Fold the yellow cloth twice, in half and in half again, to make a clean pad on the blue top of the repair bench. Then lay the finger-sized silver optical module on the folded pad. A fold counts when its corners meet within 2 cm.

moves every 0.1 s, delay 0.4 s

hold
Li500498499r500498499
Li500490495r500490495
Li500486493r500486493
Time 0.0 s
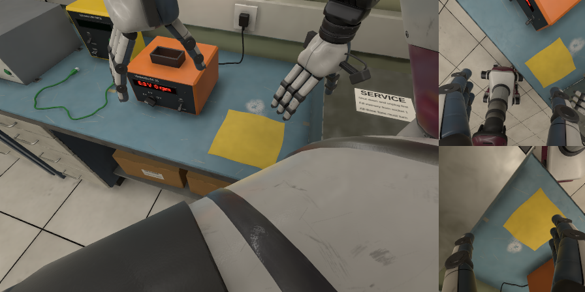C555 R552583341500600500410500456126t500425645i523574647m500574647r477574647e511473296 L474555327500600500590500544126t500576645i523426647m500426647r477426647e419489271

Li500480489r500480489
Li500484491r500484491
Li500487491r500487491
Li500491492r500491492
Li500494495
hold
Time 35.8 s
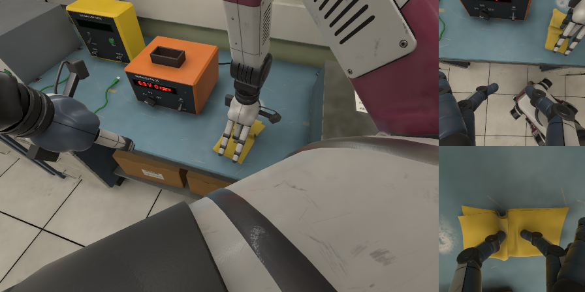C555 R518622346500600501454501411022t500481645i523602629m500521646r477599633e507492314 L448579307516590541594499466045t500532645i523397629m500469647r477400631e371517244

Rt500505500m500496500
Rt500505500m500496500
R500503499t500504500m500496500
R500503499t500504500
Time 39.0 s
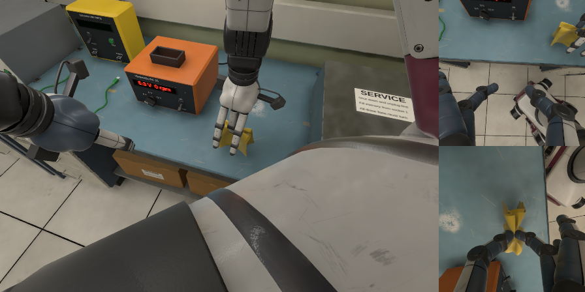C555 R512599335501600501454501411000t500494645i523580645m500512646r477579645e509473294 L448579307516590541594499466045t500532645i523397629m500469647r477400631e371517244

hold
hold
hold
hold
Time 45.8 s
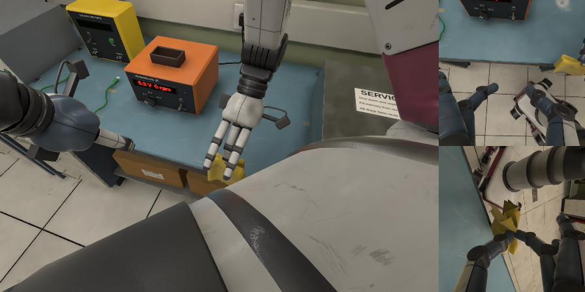C555 R505601309474582449463443427000t500494645i523580645m500512646r477578645e512480308 L448579307516590540594499466045t500532645i523397629m500469647r477400631e371517244

R500504499
hold
hold
hold
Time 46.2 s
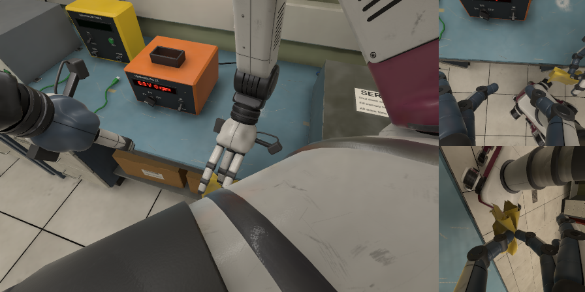C555 R503611302473581448463442427000t500494645i523580645m500512646r477578645e511486313 L448579307516590540594499466045t500532645i523397629m500469647r477400631e371517244

hold
hold
hold
hold
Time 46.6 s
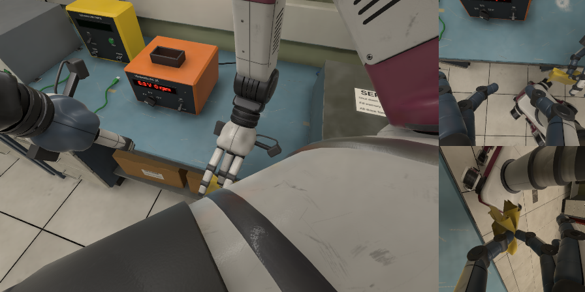C555 R503612302473582449463442427000t500494645i523580645m500512646r477578645e511487314 L448579307516590541594499466045t500532645i523397629m500469647r477400631e371517244

hold
hold
hold
hold
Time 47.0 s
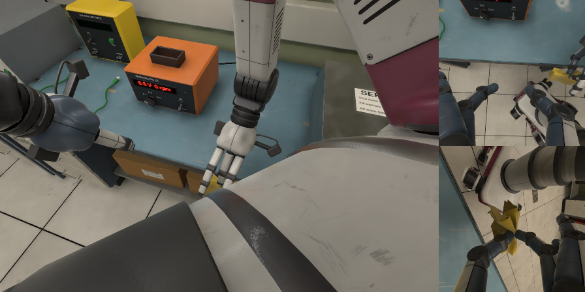C555 R503612302473582449463442427000t500494645i523580645m500512646r477578645e511487314 L448579307516590541594499466045t500532645i523397629m500469647r477400631e371517244

hold
hold
hold
hold
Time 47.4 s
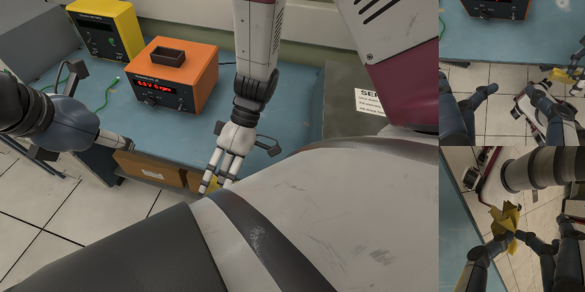C555 R503612302473582449463442427000t500494645i523580645m500512646r477578645e512487314 L448579307516590541594499466045t500532645i523397629m500469647r477400631e371517244

hold
hold
hold
R502505505
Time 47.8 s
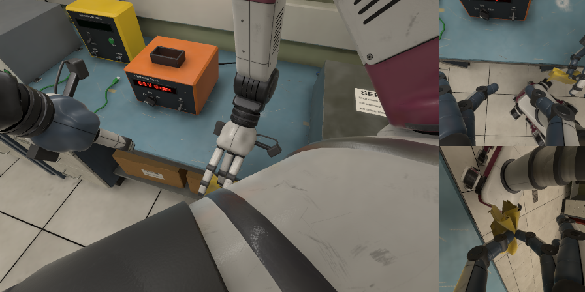C555 R503612302473582449463442427000t500494645i523580645m500512646r477578645e511487314 L448579307516590541594499466045t500532645i523397629m500469647r477400631e371517244

R505511510
R509513518
R511511524
R512508528
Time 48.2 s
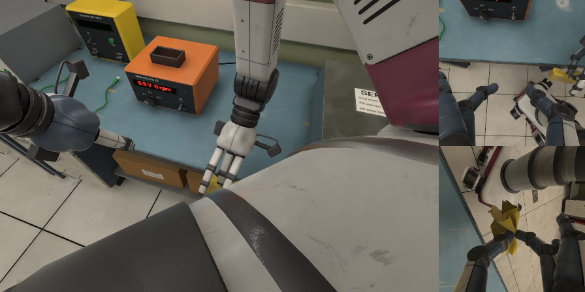C555 R503612302473582449463442427000t500494645i523580645m500512646r477578645e511487314 L448579307516590541594499466045t500532645i523397629m500469647r477400631e371517244

R513504529
R514503530
R514503530
R513502530
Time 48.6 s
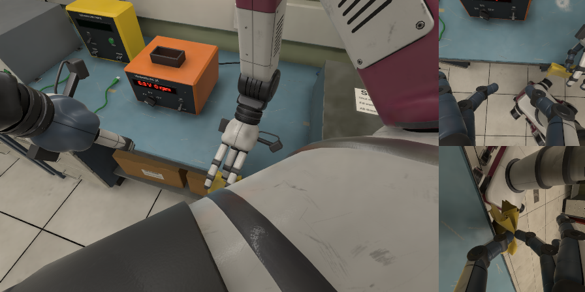C555 R506617309473581448463442427000t500494645i523580645m500512646r477578645e513493319 L448579307516590541594499466045t500532645i523397629m500469647r477400631e371517244

R513502529
R513503529
R513503529
R513503530e513512512
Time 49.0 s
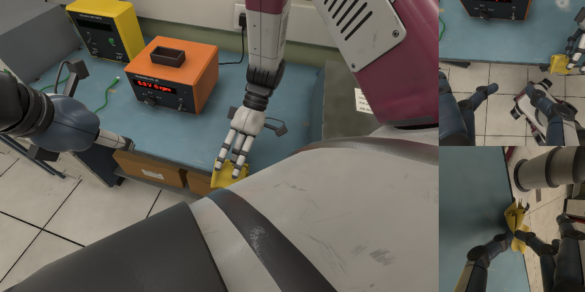C555 R512618322473581448463442427000t500494645i523580645m500512646r477578645e516497324 L448579307516590541594499466045t500532645i523397629m500469647r477400631e371517244

R513503528
R511503524
R508502518
R504501509
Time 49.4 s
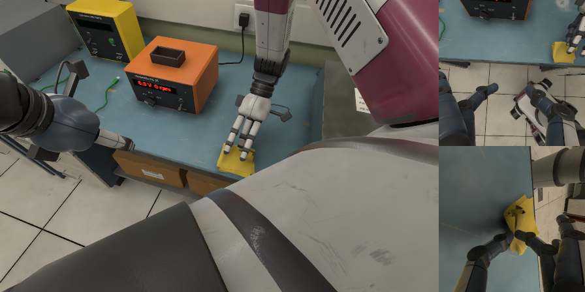C555 R518619335473581448463442427000t500494645i523580645m500512646r477578645e519502329 L448579307516590541594499466045t500532645i523397629m500469647r477400631e371517244

hold
R500500500
hold
hold
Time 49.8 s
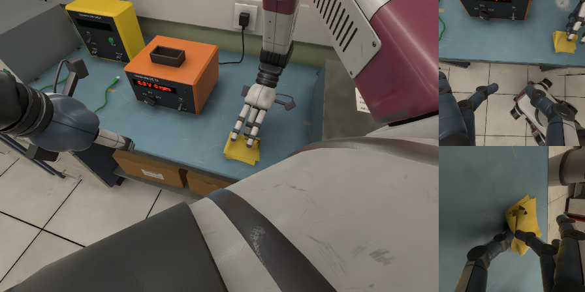C555 R523620345473581448463442427000t500494645i523580645m500512646r477578645e524506332 L448578307516590541594499466045t500532645i523397629m500469647r477400631e371517244

Rt500501498i500506497m500494497r500506497
Rt500488500i500516490m500505499r500516491
Rt500479500i500516490m500513500r500518489
Rt500478501i500513491m500516501r500517489
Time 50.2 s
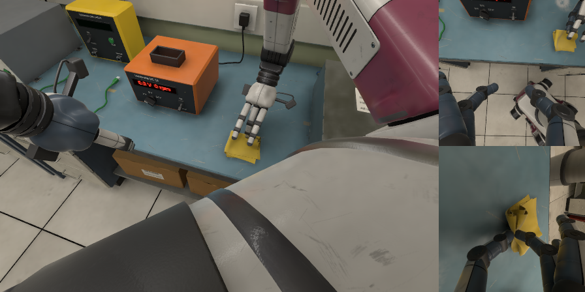C555 R523620345473582449463442427000t500494645i523580645m500512646r477578645e524507333 L448578307516590541594499466045t500532645i523397629m500469647r477400631e371517244

Rt500485500i500511491m500512501r500513491
Rt500490501
Rt500491501m500501500
Rt500490502
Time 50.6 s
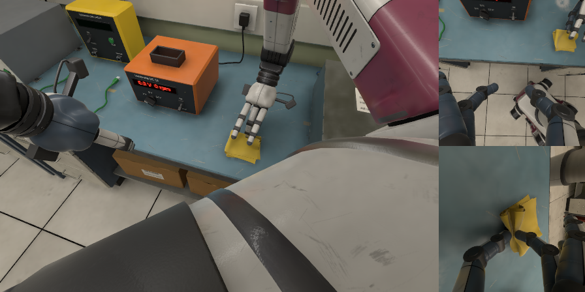C555 R523620345473582449463442427010t500487644i523592638m500515645r477590639e524507333 L448578307516590541594499466045t500532645i523397629m500469647r477400631e371517244

R501501502t500489502r500502498
R501501503t500488502
R502501505t500488502
R503501506t500488502
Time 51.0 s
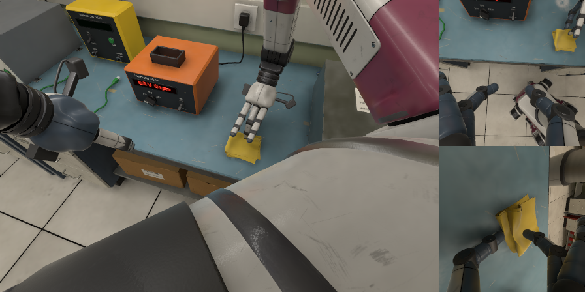C555 R523620345473582449463442427030t500478643i523602630m500526647r477601630e524507333 L448578307516590541594499466045t500532645i523397629m500469647r477400631e371517244

R504501507t500488503
R504500508t500488503
R504498507t500488503
R503495506
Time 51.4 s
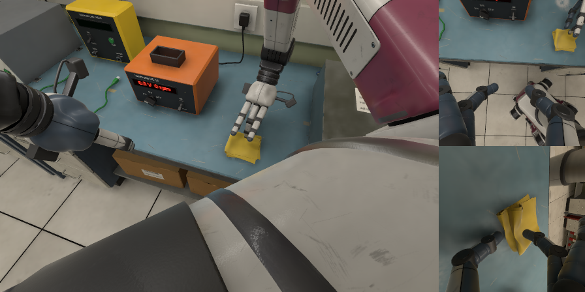C555 R524619346473582449463442427033t500476643i523603629m500526647r477601631e524507333 L448578307516590541594499466045t500532645i523397629m500469647r477400631e371517244

R502493504503500498500
R501491502506500497500
R499488500508500496500t500501500
R500487499510500495500t500507499
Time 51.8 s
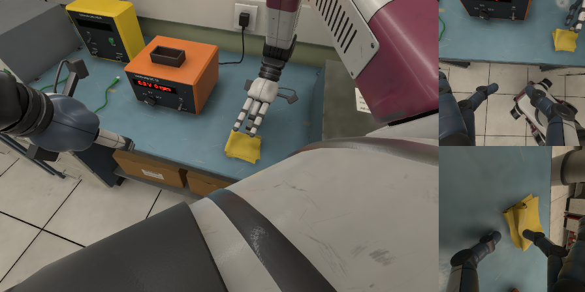C555 R525618349473582449463442427036t500472645i523603629m500526647r477601631e525507333 L448578307516590541594499466045t500532645i523397629m500469647r477400631e371517244

R500489498512500493500t500509498
R500491497514500493500
R500493493515500493500t500504499
R501495489515500492500e485477474
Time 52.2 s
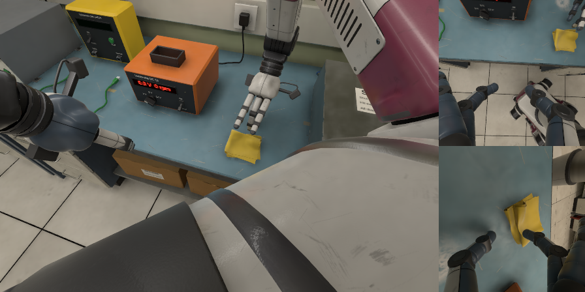C555 R526615350477586455461449423045t500463647i523603629m500526647r477601631e523502330 L448578307516590541594499466045t500532645i523397629m500469647r477400631e371517244

R501496486514500492500
R502497484513500493500
R502498484512500494500
R502499485510500495500
